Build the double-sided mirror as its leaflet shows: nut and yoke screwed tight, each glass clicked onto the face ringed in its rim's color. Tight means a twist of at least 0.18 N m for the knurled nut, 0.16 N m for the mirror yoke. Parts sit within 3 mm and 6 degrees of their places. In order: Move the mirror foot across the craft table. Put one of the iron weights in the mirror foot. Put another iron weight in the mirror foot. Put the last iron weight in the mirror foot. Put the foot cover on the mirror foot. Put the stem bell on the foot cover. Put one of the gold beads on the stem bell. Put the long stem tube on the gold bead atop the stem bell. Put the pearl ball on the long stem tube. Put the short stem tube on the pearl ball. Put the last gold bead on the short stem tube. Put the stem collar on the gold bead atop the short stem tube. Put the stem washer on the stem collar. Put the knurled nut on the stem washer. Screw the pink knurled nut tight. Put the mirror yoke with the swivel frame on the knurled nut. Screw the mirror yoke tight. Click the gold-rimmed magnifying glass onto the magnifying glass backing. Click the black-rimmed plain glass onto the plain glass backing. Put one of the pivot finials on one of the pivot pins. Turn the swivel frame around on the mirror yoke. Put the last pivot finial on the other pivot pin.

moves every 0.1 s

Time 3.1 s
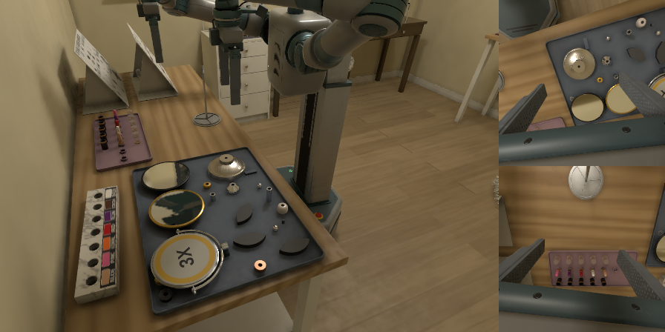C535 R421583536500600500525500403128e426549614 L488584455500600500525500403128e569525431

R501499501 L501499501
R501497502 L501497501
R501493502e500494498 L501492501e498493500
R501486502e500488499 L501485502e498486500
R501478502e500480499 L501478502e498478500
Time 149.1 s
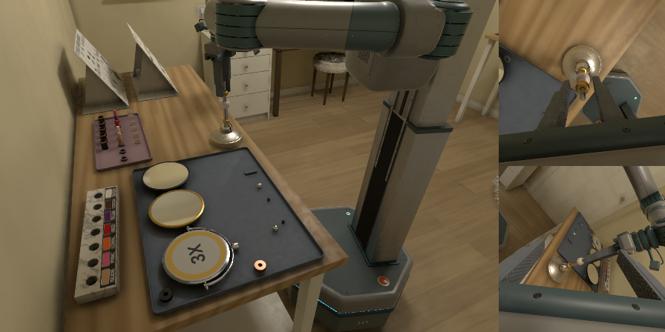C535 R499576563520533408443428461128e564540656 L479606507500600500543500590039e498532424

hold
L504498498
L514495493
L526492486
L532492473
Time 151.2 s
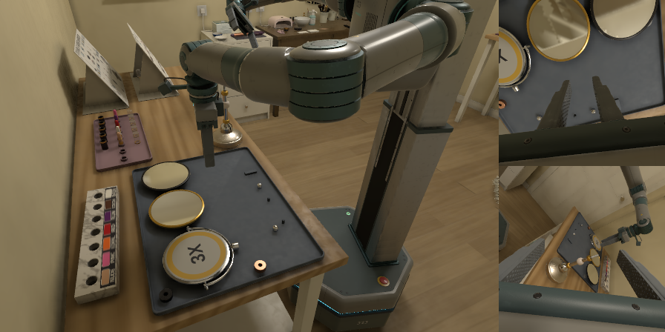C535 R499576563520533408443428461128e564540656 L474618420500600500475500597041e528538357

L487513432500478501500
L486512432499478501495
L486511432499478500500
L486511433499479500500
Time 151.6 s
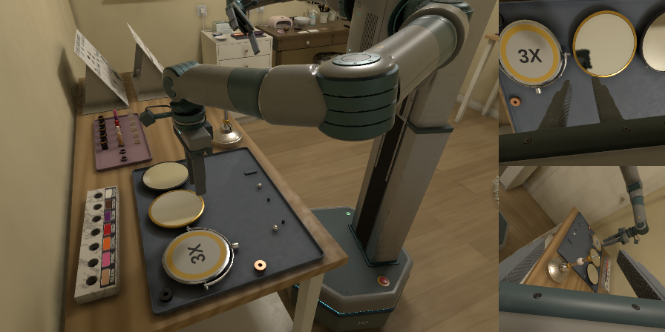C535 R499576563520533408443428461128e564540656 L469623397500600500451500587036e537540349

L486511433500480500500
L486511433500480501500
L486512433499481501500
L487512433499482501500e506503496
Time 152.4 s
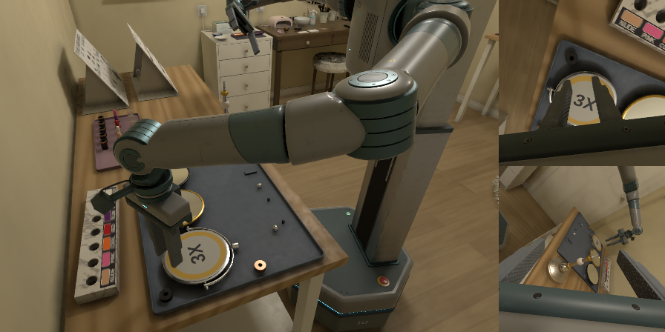C535 R499576563520534408443428461128e564540656 L460632352500600500420500560036e543545345

L493533467499492500500
L496535484499495501500
L499531494
L501520499
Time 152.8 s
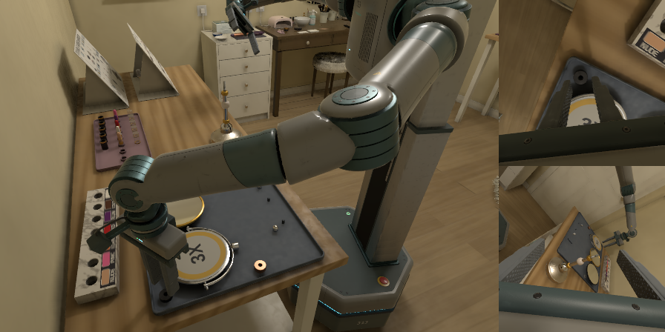C535 R499576563520534408443428461128e564540656 L458644346500600500416500555036e540551348

hold
hold
hold
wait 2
L502504500
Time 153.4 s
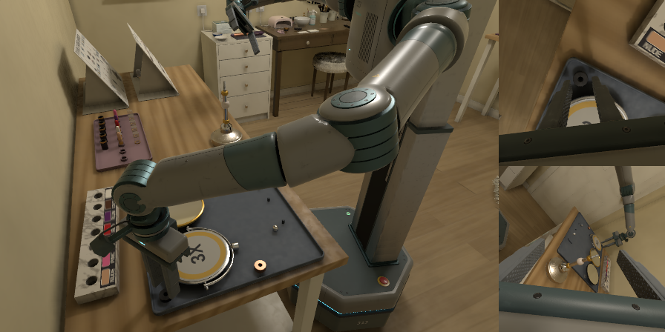C535 R499576563520534408443428461128e564540656 L458645346500600500416500555036e540552348

L503508501
L503513501501500499500
L502513500
L502510500
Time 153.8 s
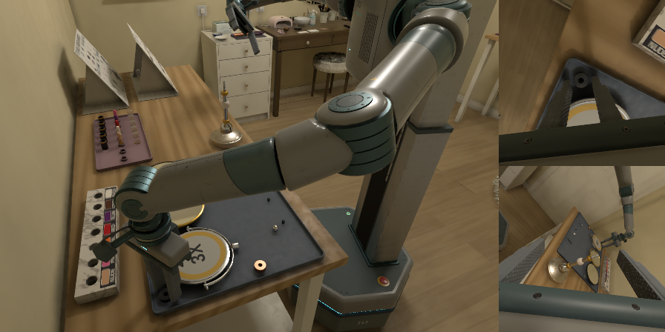C535 R499576563520534408443428461128e564540656 L459649346500600500416500555036e540554349

hold
hold
hold
hold
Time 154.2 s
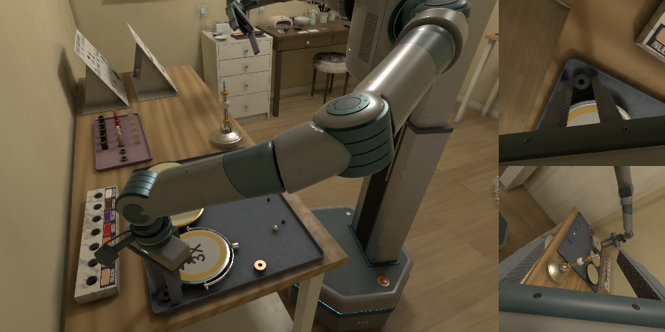C535 R499576563520534408443428461128e564540656 L459650346501600500416500555036e540555349

hold
L501499500500500501464
hold
hold
L501499499
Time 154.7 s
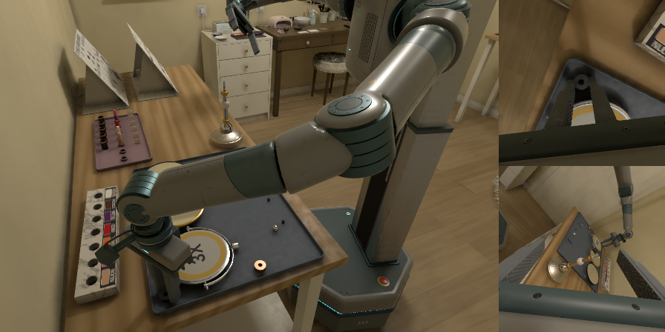C535 R499576563520534408443428461128e564540656 L459650346500600500416500555026e540555349

L501491500
L501477500
L502461506500502500500
L504449515500506499500
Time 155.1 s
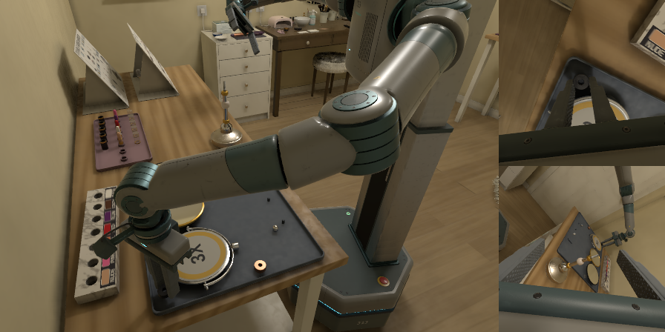C535 R499576562520534408443428461128e564540656 L459644347500600500417499555026e541552347

L506449529500510499500
L508457544500512499500
L509468556500514499500e498482500
L510476562500515499500
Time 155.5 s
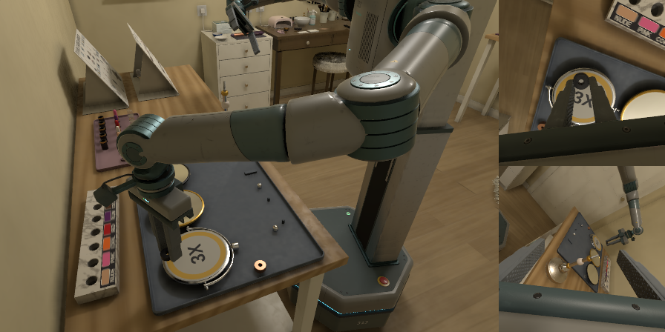C535 R499576563520533408443428461128e564540656 L461629360500600500424500566026e543544345

L511479564500516500500
L512480565501516500500
L512480565501517499500
L511479565501518499500
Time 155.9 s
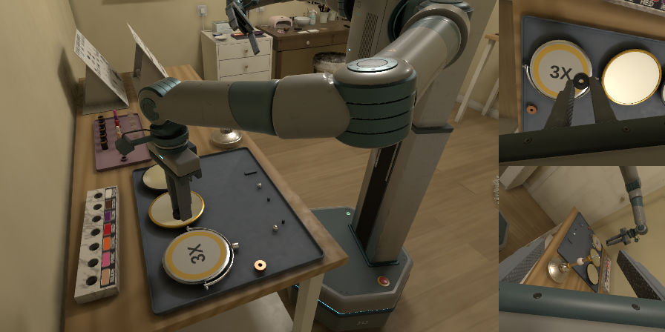C535 R499576563520533408443428461128e564540656 L464622381500600499438500579026e541541346

L511479565501519499500
L511479565500519499500e477489518
L512479565500519499500e476487521
L512479565500519500500
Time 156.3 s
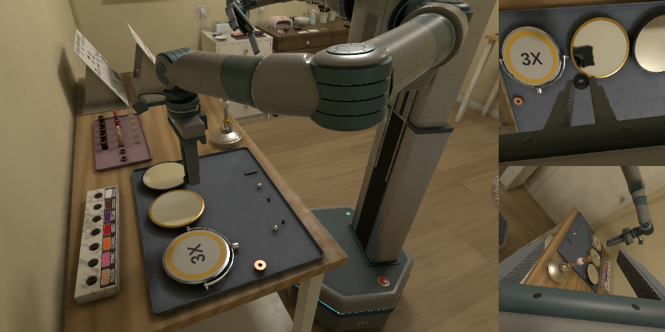C535 R499576563520534408443428461128e564541656 L467615404500600499457501590026e534537352

L512480565501520500500
L511480565501520500500
L511480564501520499500
L511480564500520499500
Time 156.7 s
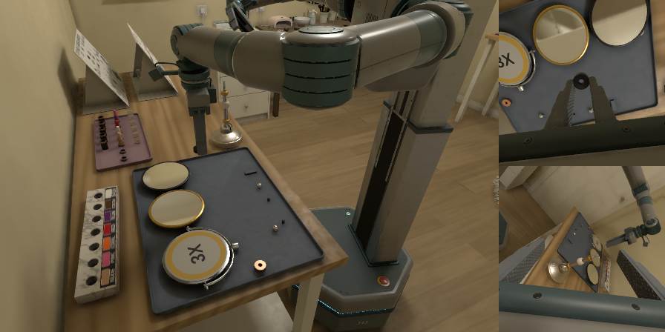C535 R499576563520533408443428461128e564541656 L471609426500600499480501598026e525534361

L510479565500520500500
L511479565500520500500e470488542
L511480564501519500500e472488543
L512480564501518500500e473488546
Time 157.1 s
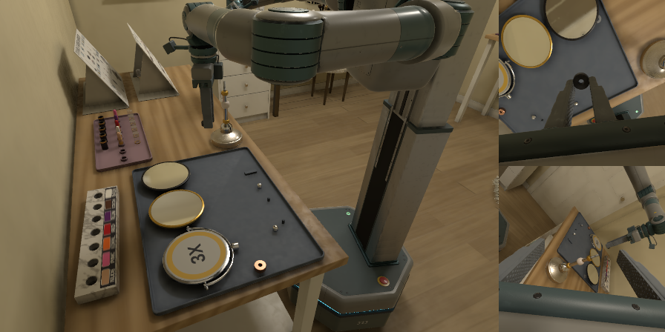C535 R499576563520533408443428461128e564540656 L474602449500600499503501600026e515530375

L512480564501518500500e474487550
L511479565500517500500e475488553
L511480565500516500500e477489555
L511480564500515500500e480490555
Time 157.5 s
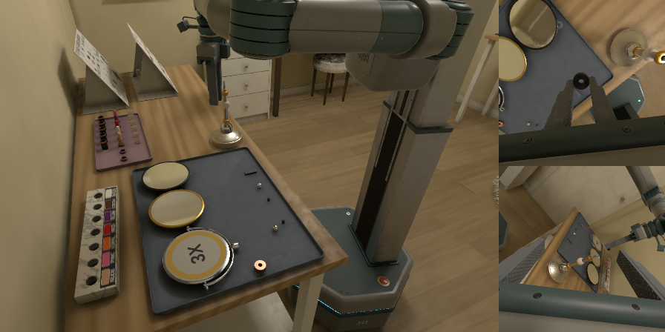C535 R499576563520533408443428461128e564540656 L477595471500600498524502597026e506525392

L512480564501514500500e483489556
L512482564501513500500
L512486561501511500500
L510492557501509500500
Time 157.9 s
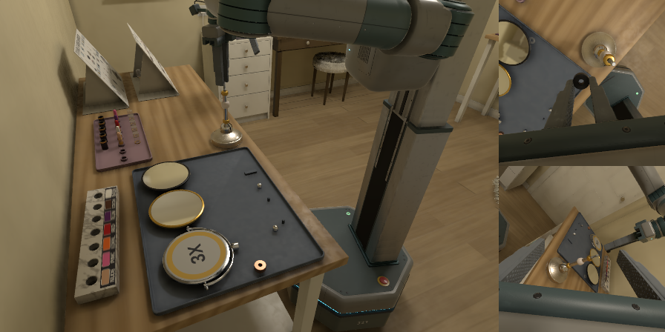C535 R499576563520533408443428461128e564540656 L480590493500600499539501592026e501522411

L508501545500506500500
L505511530
L503515515
L502510505501500501500
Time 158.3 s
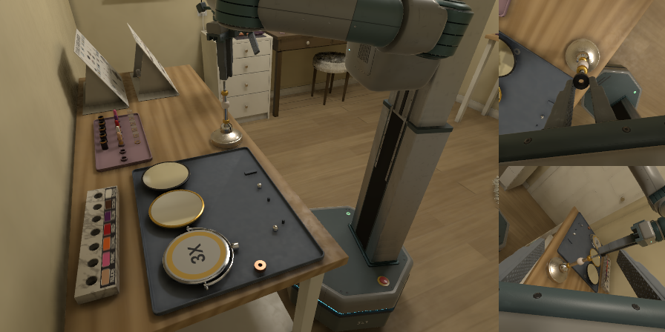C535 R499576563520533408443428461128e564540656 L482592506501600498543502590026e499523423

L502504500
hold
hold
hold
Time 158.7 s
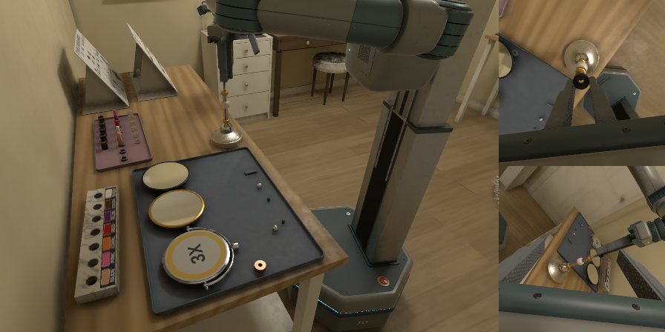C535 R499576563520533408443428461128e564540656 L482593506500600499543501590026e499524423

hold
L501502499
L500504499
L500505498
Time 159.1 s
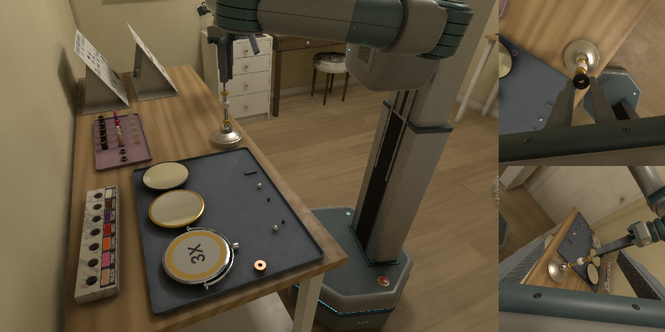C535 R499576563520533408443428461128e564540656 L482594506500600499543501590026e498524423

L500505499
hold
L501502499
hold
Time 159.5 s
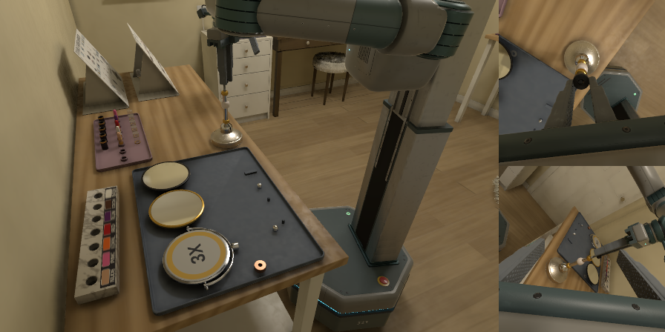C535 R499576563520533408443428461128e564540656 L482595506500600499543501590026e498525423

hold
hold
L502506499
L502512499
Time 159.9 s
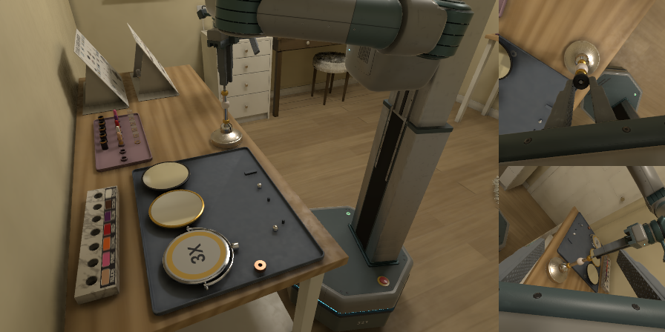C535 R499576563520533408443428461128e564540656 L482597506500600499543501590026e498525423

L502515499
L501513499
L501510499
L501507499
